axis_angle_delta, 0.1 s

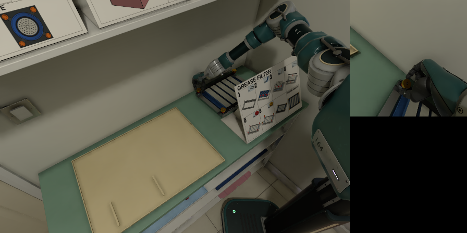R 363 -621 906, 0 0 -100, 70 -72 0, 16, tips 12 25 125, 18 68 126, 6 44 66, -10 41 59, -21 40 54. Base. Camera 416 225 1649, 8 -65 -76, -100 -4 -7

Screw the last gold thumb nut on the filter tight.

position: 0.0 0.0 0.0; gripper: 0.8; thumb: -1.4 0.7 0.0; index: 1.3 -0.6 0.0; middle: 0.0 0.0 0.2; ring: 0.0 0.0 0.2; little: 0.1 0.0 0.1
base: 0.0 0.0 0.0
